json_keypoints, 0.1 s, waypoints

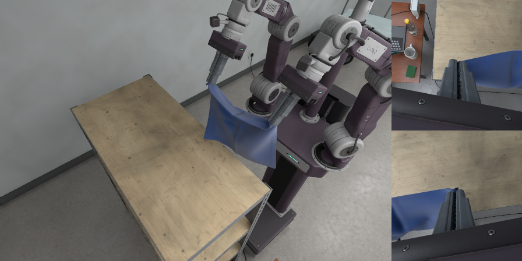R 381 -192 1568, 48 2 -87, 5 -100 0, 3. L 363 62 1571, 50 -6 -87, -17 -99 -3, 3. Camera 824 303 2082, -39 -52 -76, -79 61 -1
{"right": {"points": [323.3, -194.5, 1672.8, 380.8, -180.6, 1567.7, 381.8, -203.6, 1567.8]}, "left": {"points": [303.2, 68.7, 1675.0, 361.0, 50.6, 1570.8, 364.9, 73.6, 1571.5]}}

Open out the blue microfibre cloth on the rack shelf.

{"right": {"points": [289.3, -208.1, 1698.2, 351.6, -198.2, 1595.7, 351.7, -218.2, 1595.7]}, "left": {"points": [286.6, 73.6, 1698.2, 346.6, 64.2, 1594.3, 350.1, 83.8, 1596.4]}}
